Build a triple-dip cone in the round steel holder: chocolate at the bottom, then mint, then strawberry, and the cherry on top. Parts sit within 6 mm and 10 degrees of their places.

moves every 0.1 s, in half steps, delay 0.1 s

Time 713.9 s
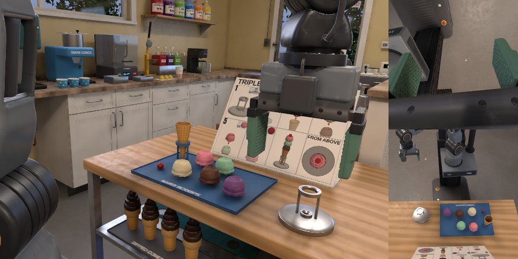C515 R531534336500600500584500447094e446476337

hold
B505500500
B518500500
B534500500
B545500500
B548500500
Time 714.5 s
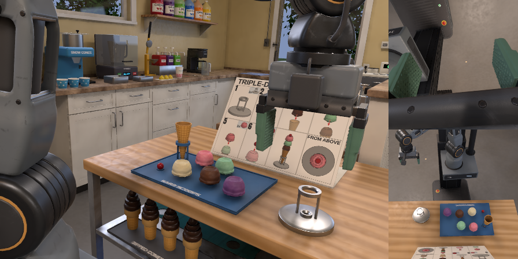C515 R536534345500600500584500446094e450476344

B544500500
B533500500
B518500500
hold
hold
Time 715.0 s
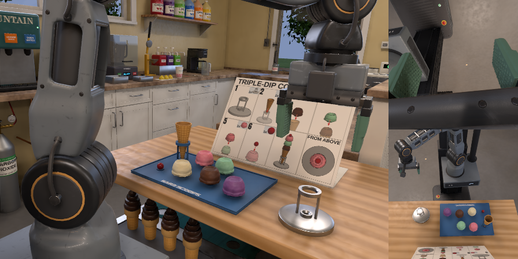C515 R546534360500600500584500446094e461476361

hold
hold
R498500505
R494502513
R490502525
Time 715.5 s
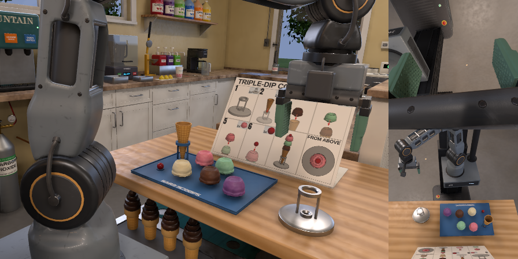C515 R545534360500600500584500446094e461476361

R487502535
R481502546
R476504556500500500497
R469504570
R463508578500500500496
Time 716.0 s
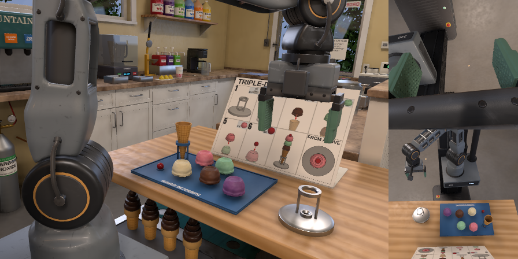C515 R540535373500600500584500446094e457476361

R462508585
R463508589
R462508591
R462508591503500501497
R464508591503500501507
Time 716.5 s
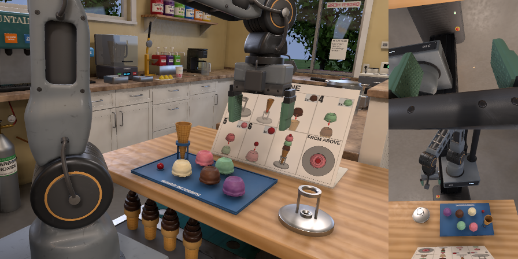C515 R529537397500600499584499446087e453476361

R465510593
R465510593
R462508591500500500497
R462508591
R461508590503500501505
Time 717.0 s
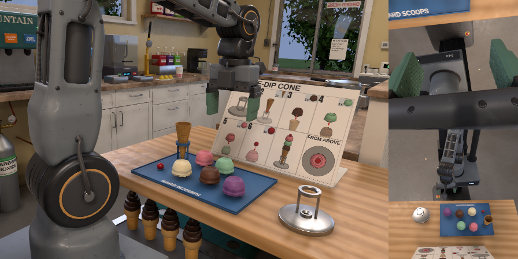C515 R519539422501600499584499446087e457476365

R463508589
R464506591
R463506593
R460506592
R462506591
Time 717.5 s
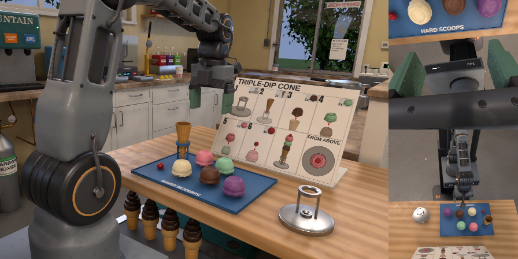C515 R508541446500600500584500446082e462478375

R462508591500500500496
R461512590
R461516590503500501495
R465524588503500501505
R469534582
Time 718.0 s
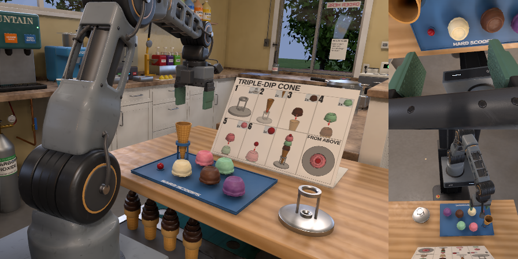C515 R498544471500600500584500446078e465483391

R473538570
R477536553
R485534540
R491530531
R495522521500500500503
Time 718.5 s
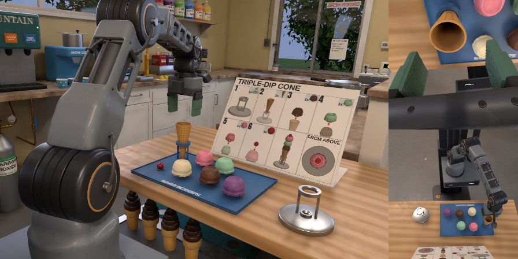C515 R491554486500600500584500446077e466491405

R498512511
R499506503
R500502500
R500500500500500500497
hold
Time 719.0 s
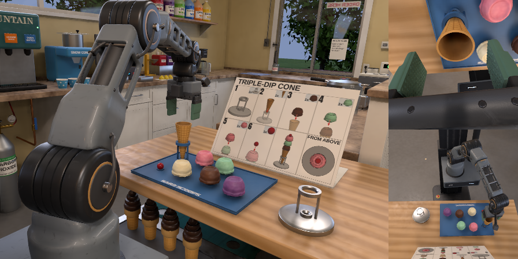C515 R491556489500600500584500446080e467494408

hold
hold
hold
R501502497
R501506497
R502512499
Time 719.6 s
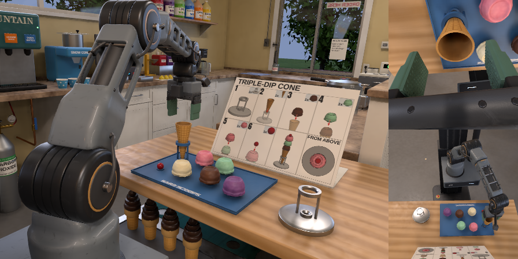C515 R491557488500600500584500446076e467494408

R502518499500500500496
R502524499
R501528497500500500492
R501530497
R501528497500500500492
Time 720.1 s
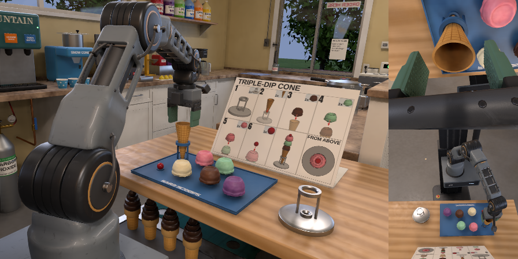C515 R491563488500600500584500446069e467494409

R501524497
R502520499
R502514499
hold
R499502498
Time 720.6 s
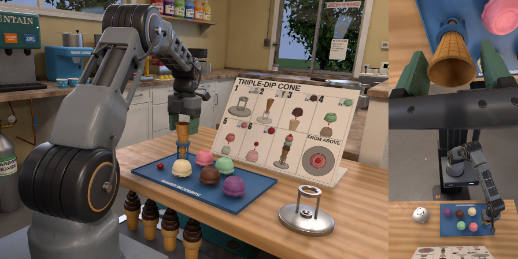C515 R492568488500600499584500446065e467495410

R500500500500500500503
R500500500
hold
hold
R500500500500500500496
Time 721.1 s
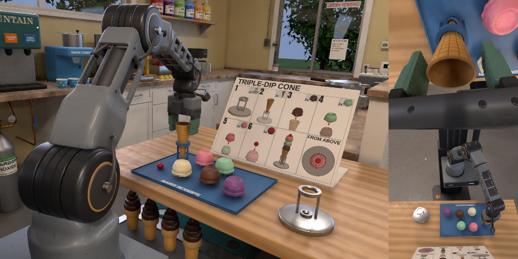C515 R491569487500600499584500446068e467495410

hold
hold
R500500500500500500497
hold
R500500500500500500497
hold
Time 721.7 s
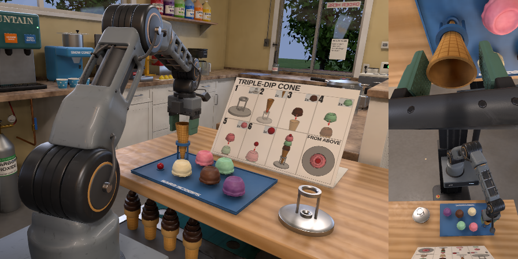C515 R491569487500600499584500446062e467495410

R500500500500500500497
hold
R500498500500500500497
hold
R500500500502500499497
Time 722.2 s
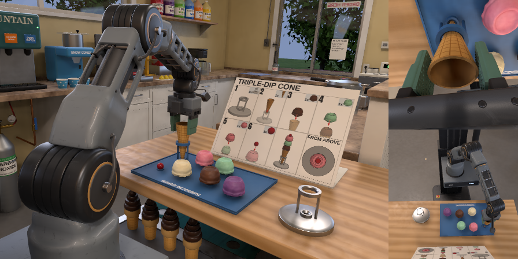C515 R491569488500600499584500446053e467495410

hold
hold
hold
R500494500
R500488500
